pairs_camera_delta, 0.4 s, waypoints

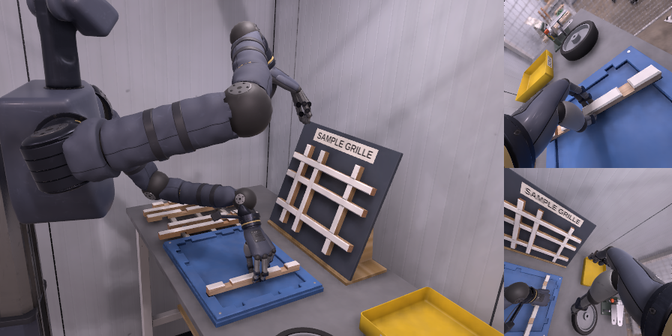R 76 -127 1051, -4 94 33, 97 -5 25, 96, tips 15 -12 123, 21 106 124, 4 106 125, -13 107 122, -28 104 102. L 7 312 1196, -4 95 32, -48 -30 82, 17, tips 15 -31 124, 24 -63 125, 6 -63 125, -10 -43 55, -22 -42 51. Camera 712, 3 -94 -33

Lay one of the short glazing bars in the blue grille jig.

R: position x=+0 y=+0 z=+0 | L: position x=+0 y=+7 z=+2 grip=-15 thumb thumb_x=+2 thumb_y=-19 thumb_z=-6 index index_x=-1 index_y=+9 index_z=-3 middle middle_x=-1 middle_y=+9 middle_z=-4 ring ring_x=+0 ring_y=+1 ring_z=+0 little little_x=+0 little_y=+0 little_z=+0
